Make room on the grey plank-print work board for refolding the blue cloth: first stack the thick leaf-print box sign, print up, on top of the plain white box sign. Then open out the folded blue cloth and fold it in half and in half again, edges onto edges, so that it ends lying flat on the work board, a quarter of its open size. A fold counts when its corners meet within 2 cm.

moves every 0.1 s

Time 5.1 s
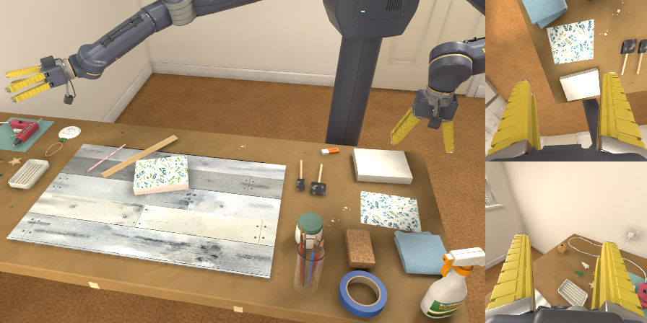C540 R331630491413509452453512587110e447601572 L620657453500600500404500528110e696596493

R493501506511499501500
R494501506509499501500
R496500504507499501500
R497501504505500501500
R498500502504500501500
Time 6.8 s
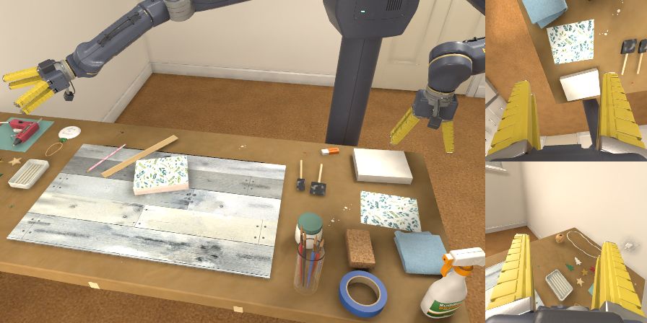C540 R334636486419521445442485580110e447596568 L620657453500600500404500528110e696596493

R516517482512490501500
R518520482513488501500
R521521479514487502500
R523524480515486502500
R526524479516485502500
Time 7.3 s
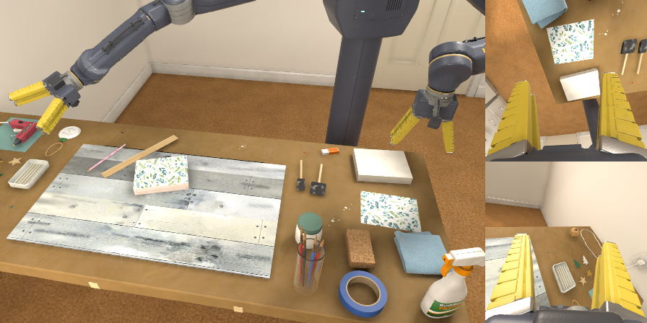C540 R345647476432534435426464557110e447598567 L620657453500600500404500528110e696596493

R528527480517484502500
R530527481518483503500
R532528482518481503500e502504494
R533528483518480504500
R533528485519480504500
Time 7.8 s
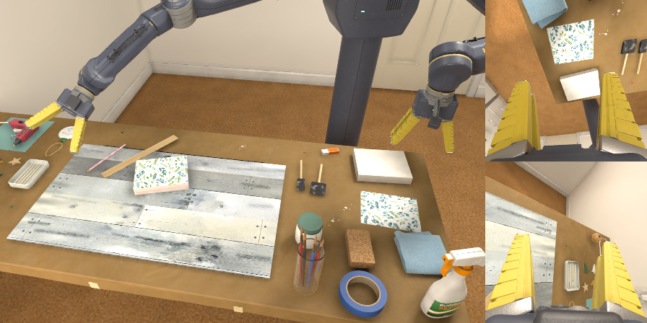C540 R362663466453553430417446515110e448600564 L620657453500600500404500528110e696596493

R534529489520480504500
R534527491519479505500e502500492
R534527494519478505500e502500491
R532524496519479505500e502501491
R531523500519479505500e502501491
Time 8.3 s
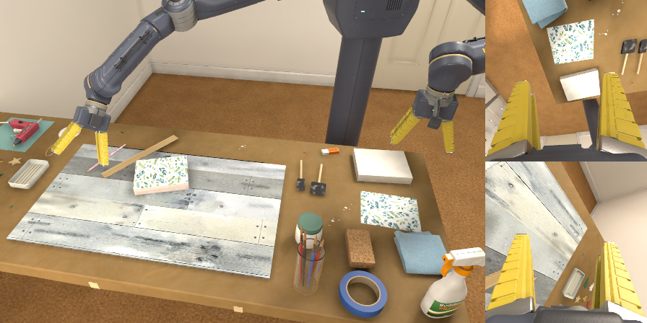C540 R379677463472573438428441463110e449601559 L620657453500600500404500528110e696596493

R529522502519479505500e502501491
R526519504519479505500e502500490
R524517506518479505500e502500491
R521514508517479505500e502499491
R518512510517480505500e502499491
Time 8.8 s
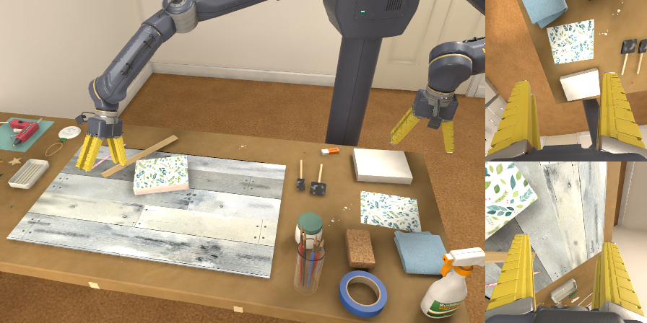C540 R392686466484589457457455422110e450601555 L620657453500600500404500528110e696596493

R515509510516481505500e502499492
R512507511516483505500e502499492
R510505511515484505500e502498492
R507503511514485504500e502498493
R505501511513486504500e502498493
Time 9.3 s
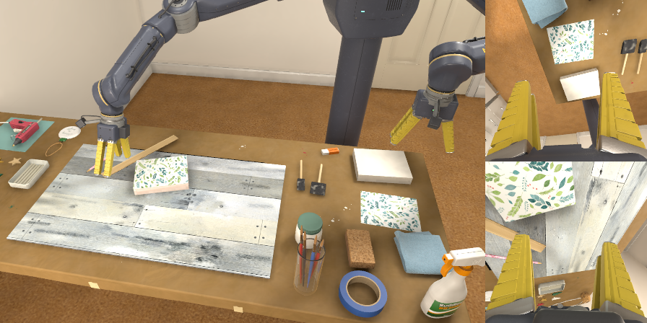C540 R398689472486597479488477403110e451599551 L620657453500600500404500528110e696596493

R504501510512487504500e502498494
R503500509511488503500e501498495
R502499508509490503500e501498495
R500498507508492503500e501498496
R500498507507493502500e501499496
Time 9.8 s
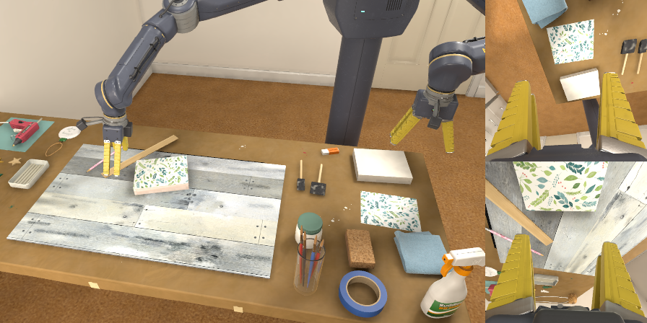C540 R399689477482598493508494401110e452598549 L620657453500600500404500528110e696596493

R500498505506495501500
R500498503504496501500
R500499502503497501500
hold
hold
R500500500
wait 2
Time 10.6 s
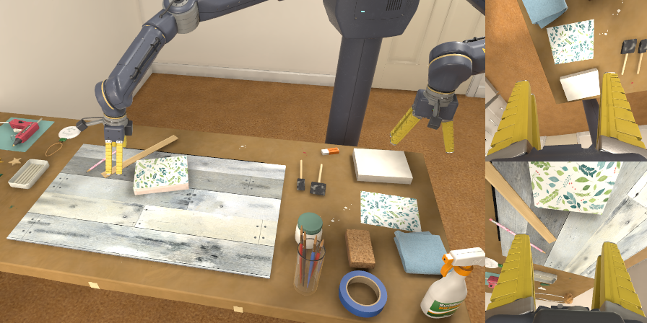C540 R399688478481598498514500401110e452598548 L620657453500600500404500528110e696596493

R500501500500500500460 L495503505500503500460
R500502500 L488506512499506501460
R500504500 L479511520498509502460
R500504501 L473514525498512502500
R500504501 L468516530498515502500
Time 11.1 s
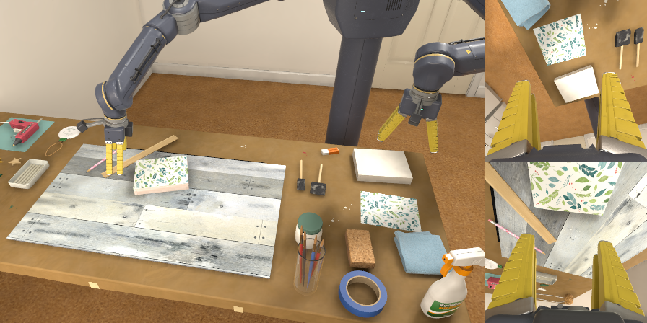C540 R399689478481598498514500401094e452599547 L612661460498600498408499540106e693600493

R500505500 L466517533498517503460
R501506500 L466518534498516503460e483526504
R501506500 L465518534498516503462
R499507501 L464518534498517503500
R499507501 L464518534498517503500
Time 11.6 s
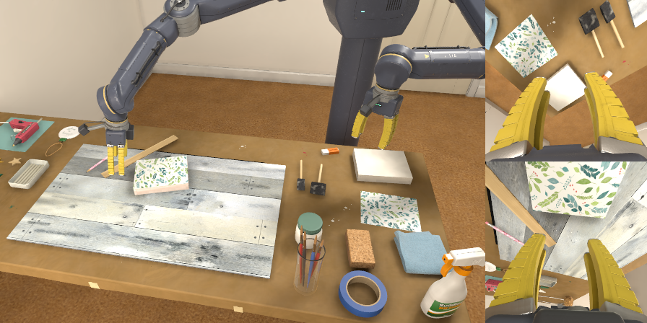C540 R399693479481598498514500401071e453600546 L593670478492600495425497566059e683612494

R500508501500500499500 L465518534498517504500
R500509501 L465518534498516504500e476527509
R500508500 L466518533498516503500e474527510
R501508500 L465518534497517503500
R501507501 L465518534497517503500
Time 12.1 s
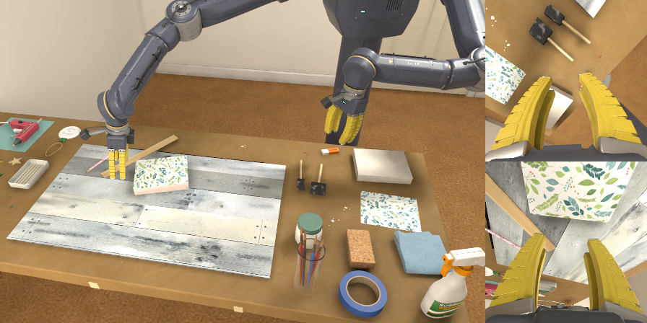C540 R399697479482598498514500401071e454603545 L574680497485599494450497586046e669626499

R500506501 L465518534498516503500
R499505500 L465518533498516503500
R500505500 L465519533498516503500e472524518
R501505500 L467522532498515503500
R501504500 L469525529498513503500
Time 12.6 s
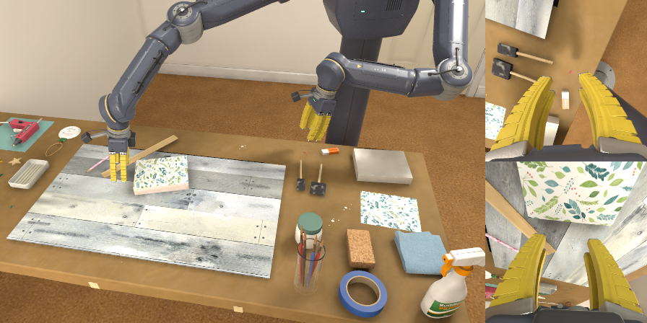C540 R399700479482598498514500401071e455605544 L555691515479598496478499598046e653638507

R500503500500501499500 L476529520498509502500
R500502501 L484530511499504501500
R500502500500500500500 L491525505500501501500
L495516503
R500501500 L498508501
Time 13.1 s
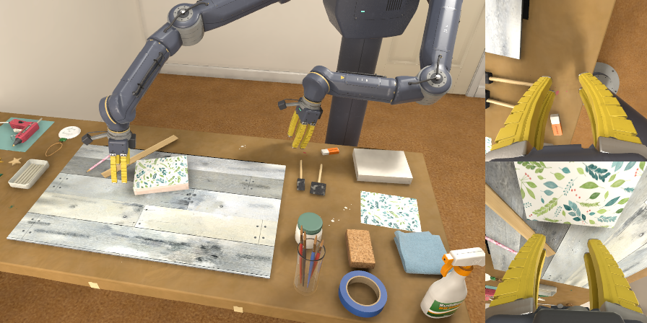C540 R399701479483598498514500401071e455606543 L546704521477597497487500599046e646646515

hold
L500500500
hold
R500501500
R500506499 L499505498
R500511499 L498510497
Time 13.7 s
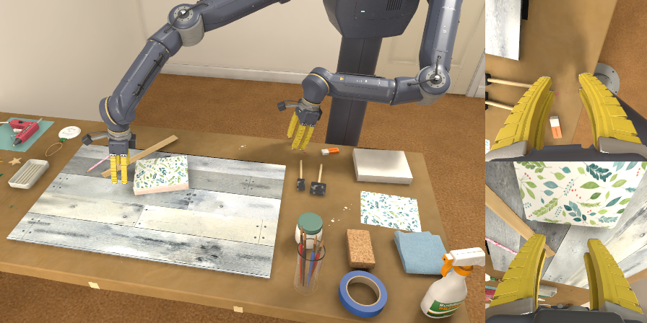C540 R399702479483598498513500401071e456607543 L546706521476597497486500599046e646647516

R501512498 L498511497
R501510498 L498509497
L499505498
R500502500
hold
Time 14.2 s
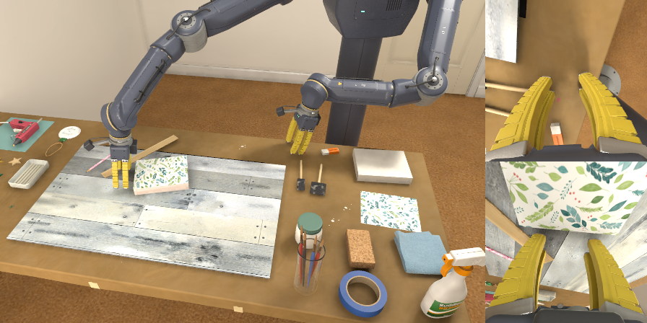C540 R399706479483598498513500401071e458611541 L545709520476597497486500599046e645648517

hold
R500501500 L500501500
R500502500 L500503500
R500505500 L500504500
R500506500 L500505500
R500506500 L500506500
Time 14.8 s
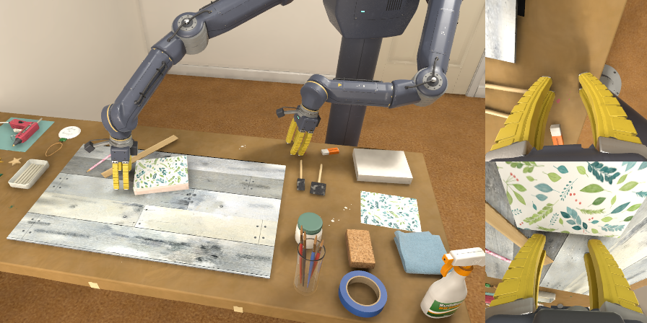C540 R399708478483598498514500401071e459612540 L545711520476597497486500599046e645649518

R500505500 L500506500
R500499500 L500500500
L500500500500500500497
L500500500
hold
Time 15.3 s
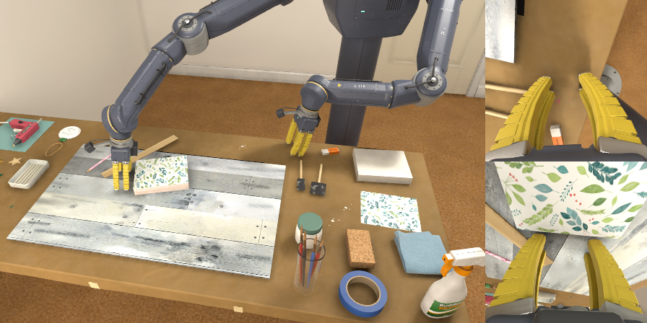C540 R399708478483598498514500401071e459612540 L545711519476597497486500599045e645649518

hold
hold
R506499501 L500498500
R513498502 L500496500
R514498503500499500500 L500496500
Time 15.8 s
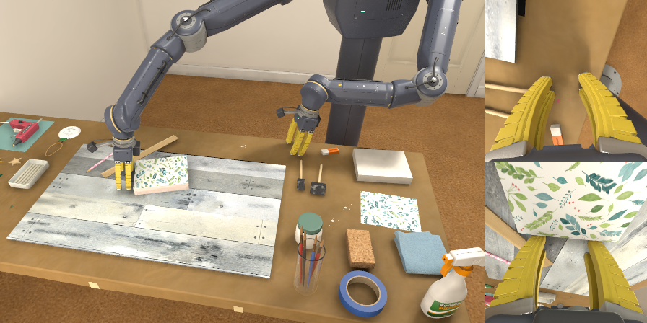C540 R402708479482598498514500401071e457610542 L545710520476597497486500599045e645649517

R508499502
R503500501500500499500 L500500500
R501500500
hold
R502500501
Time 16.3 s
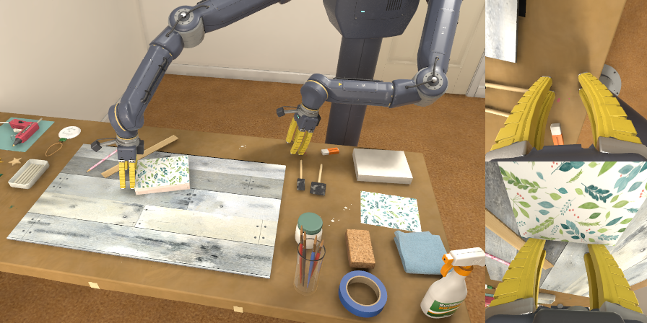C540 R404708479483599498514500401071e456608544 L545710520476597497486500599045e645649517

R510500504
R519501507500500499500
R529501510500500497500
R536501513501500496500
R538501515501500496500
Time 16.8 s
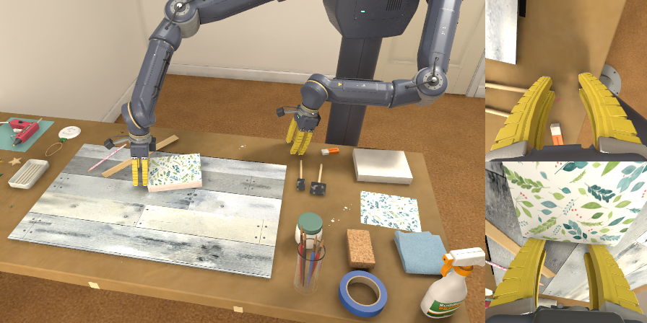C540 R416708484486599498514500401071e452602551 L545710520476597497486500599045e645649517

R538501514500500497500
R538501514500500497500
R538501514501500496500
R537501514501500496500
R537501514501500496500
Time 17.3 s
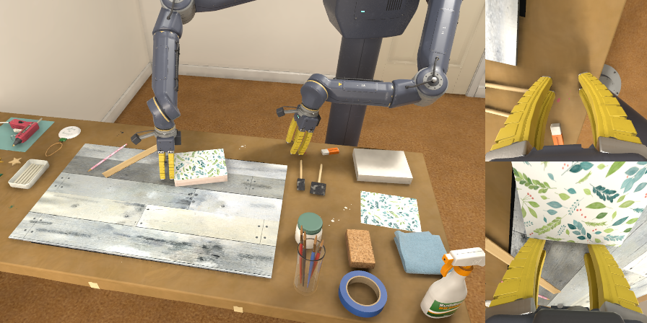C540 R436709491491600499514500401071e448594558 L545710520476597497486500599045e645649517

R536501513501500496500
R534501512500500496500
R533501512500500497500
R532500512501500497500
R531500512501500497500
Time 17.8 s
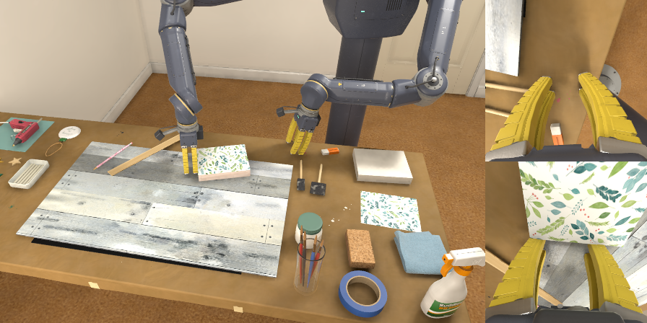C540 R455709498496600499514500401071e447590560 L545710520476597497486500599045e645649517

R530500511501500497500
R529500511501500497500
R530501511500500497500
R529501511500500497500
R530500511501500497500
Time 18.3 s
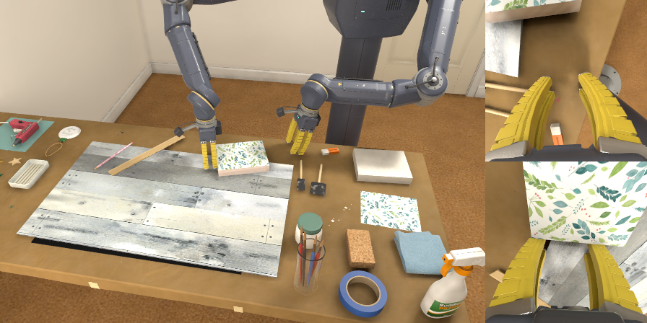C540 R471709504501600500514500401071e447589561 L545710520476597497486500599045e645649517

R530500511501500497500
R530500511
R529500511500500498500
R527500511500499497500
R521500509
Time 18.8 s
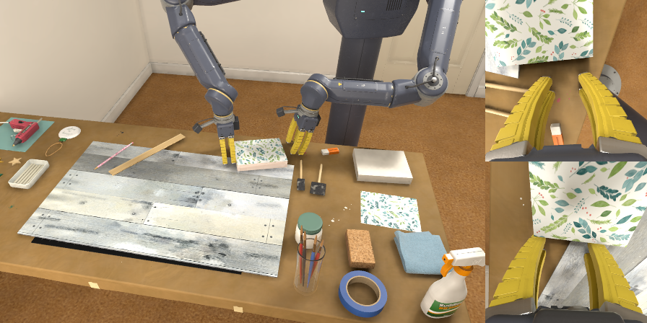C540 R486709510505600500514500401071e447590561 L545710520476597497486500599045e645649517

R515500505501500498500
R508500502
hold
hold
R501500500 L498500500500500500504
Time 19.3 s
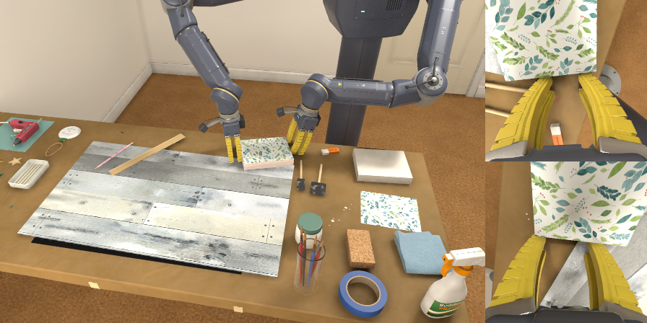C540 R490709512507600501514500401071e447591561 L545710520476597497486500599045e645649517

R502500500 L496500499
R503501500 L495500499
R505501501 L494500499
R505500501 L495499500
R505498501 L495497500
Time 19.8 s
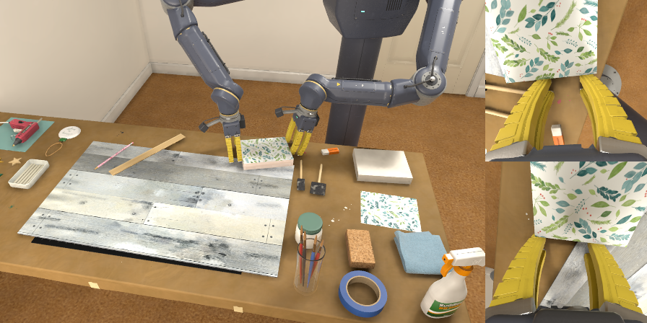C540 R490709512506600501514500401071e447591561 L544710519477597497486500599049e644648517

R506493501 L496492500
R506488501 L496486500
R506485500 L496483500
R505483500 L495481500
R505484501 L495482501
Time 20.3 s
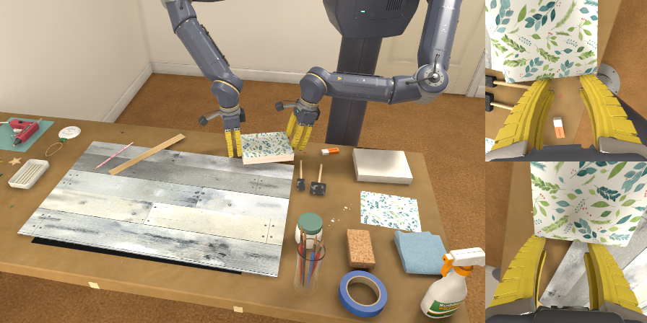C540 R490702512506600501514500401071e447587563 L544703519477597497486500599049e644645515

R505488501 L495486501
R506494501 L496492500
R506498501 L496496500
hold
hold
R512498500 L501496499
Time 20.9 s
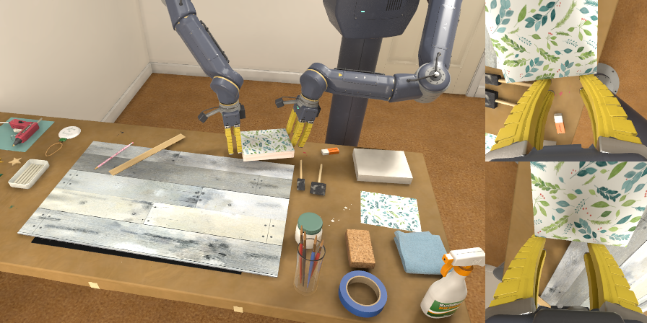C540 R490699512506600501514500401071e446585564 L544701519477597497486500599049e644643514

R520496498 L508494498
R529495497 L517493496
R536494496 L524492494
R544494495500501498500 L532492493500501501500
R550494495 L538492491501502501500
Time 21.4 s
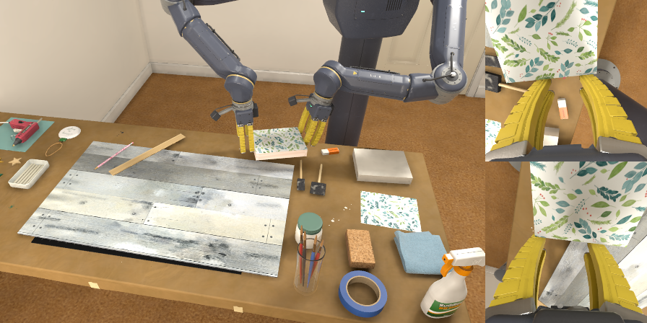C540 R503696510506600501513500401071e448591560 L557698517477597497487500599049e656642509

R554495494501502498500e510529475 L542493490501502501500e544498493
R556496494501503498500 L544494489501503501500e547498495
R557497495501503498500 L546496488501504501500e548496497
R557499496501504498500 L546497488501504500500e548495499
R557500495501504497500 L546498487501504500500e547495502
